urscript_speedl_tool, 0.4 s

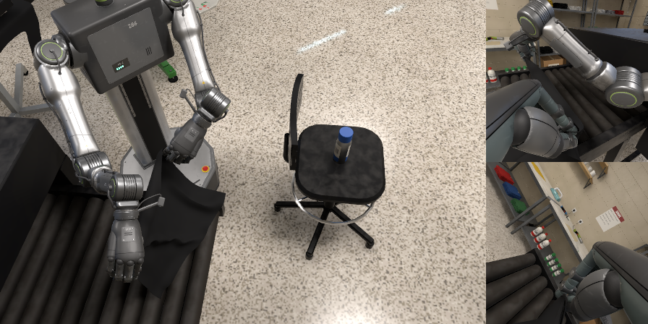R -378 1041 355, -26 88 -39, 31 -30 -90, 0, tips 14 48 148, 26 58 149, 5 58 149, -15 58 145, -33 59 130. L -323 1039 770, -60 79 13, 31 8 95, 0, tips 17 -47 149, 25 -62 150, 5 -58 150, -15 -57 145, -33 -60 130. Camera 2145, -5 82 57, 100 7 0

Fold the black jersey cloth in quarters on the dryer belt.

speedl(in_tool([0.069, 0.112, -0.126, -0.15, 0.35, -0.22]), a=5) # right
rq_move(254) # right
set_thumb([0.000, 0.000, 0.000]) # right
set_index([0.000, 0.000, 0.000]) # right
set_middle([0.000, 0.000, 0.000]) # right
set_ring([0.000, 0.000, 0.000]) # right
set_little([0.000, 0.000, 0.000]) # right
speedl(in_tool([-0.003, -0.009, -0.198, 0.30, -0.45, -0.31]), a=5) # left
rq_move(255) # left
set_thumb([0.000, 0.000, 0.000]) # left
set_index([0.000, 0.000, 0.000]) # left
set_middle([0.000, 0.000, 0.000]) # left
set_ring([0.000, 0.000, 0.000]) # left
set_little([0.000, 0.000, 0.000]) # left
